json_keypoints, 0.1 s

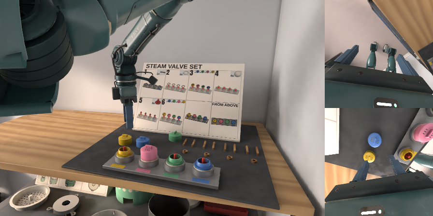R 417 -384 920, -1 0 -100, -100 1 1, 60. L 398 124 1057, 0 0 -100, 0 -100 0, 110. Base. Camera -245 -308 1141, 93 -27 -26, -28 -96 -1
{"right": {"points": [418.4, -384.4, 1039.7, 456.8, -384.6, 919.2, 377.0, -384.1, 920.2]}, "left": {"points": [397.6, 123.7, 1176.9, 397.8, 58.7, 1056.8, 397.7, 188.7, 1056.9]}, "base": [0.0, 0.0, 0.000]}

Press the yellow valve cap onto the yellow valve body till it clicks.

{"right": {"points": [450.0, -376.0, 1020.0, 489.6, -381.4, 900.0, 410.6, -369.8, 900.0]}, "left": {"points": [397.8, 123.7, 1176.7, 397.8, 58.7, 1056.8, 397.7, 188.7, 1056.7]}}
